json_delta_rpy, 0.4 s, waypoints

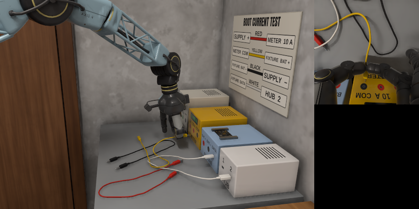R 958 149 852, 16 -6 -99, 36 93 0, 0, tips 0 -13 159, 30 94 176, 0 9 160, -30 94 177. Camera 390 -631 1261, 50 82 -28, 85 -52 0

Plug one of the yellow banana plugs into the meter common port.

{"arm": {"position": {"x": 6.0, "y": -5.3, "z": 1.2}, "rotation": {"roll": -0.2, "pitch": 1.5, "yaw": -0.7}, "thumb": {"thumb_x": 0.0, "thumb_y": 5.0, "thumb_z": -3.0}, "index": {"index_x": 0.0, "index_y": 1.1, "index_z": 0.2}, "middle": {"middle_x": 0.0, "middle_y": -7.0, "middle_z": -4.1}, "ring": {"ring_x": 0.0, "ring_y": -0.3, "ring_z": 0.1}}}
